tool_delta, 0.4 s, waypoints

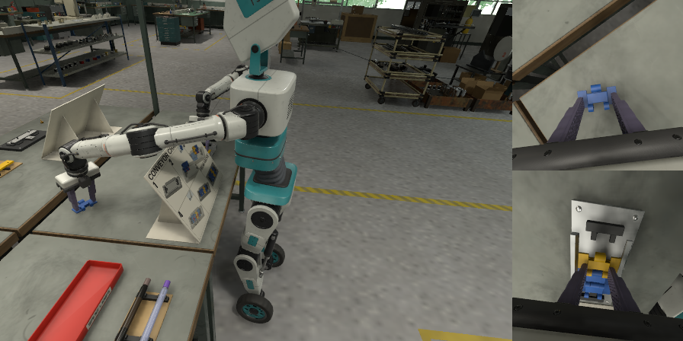R -249 693 1249, -3 94 -34, 100 0 -9, 42. L -632 711 816, -22 97 14, 54 0 84, 56. Base. Camera 736, 3 55 84, 100 -5 0

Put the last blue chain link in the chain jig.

R501500503500500500488 L499500505500500500474 B500500500
